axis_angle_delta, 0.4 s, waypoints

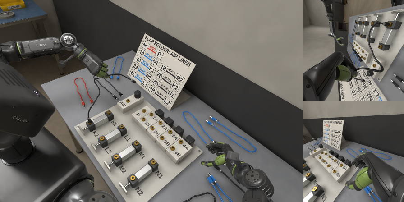R 468 -332 158, -11 67 -73, 99 17 1, 60, tips 15 10 125, 21 84 125, 4 85 125, -12 85 122, -28 87 110. L 500 255 221, 63 -27 -73, 40 91 0, 0, tips 15 -40 125, 16 -54 126, 6 -45 63, -10 -43 56, -22 -41 51. Base. Camera 15 -362 826, 58 40 -71, 61 -79 6

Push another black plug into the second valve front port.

right position: 0.0 0.0 0.0; gripper: 6.0; thumb: 0.0 0.0 0.0; index: 0.0 0.0 0.0; middle: 0.0 0.0 0.0; ring: 0.0 0.0 0.0
left position: -2.5 3.6 -0.7; rotation: 0.00 0.01 1.00 19.8; thumb: 0.1 -1.4 -0.5; index: 0.3 1.5 -0.6; middle: 0.0 0.0 0.0; ring: 0.0 0.0 0.0; little: 0.0 0.0 0.0
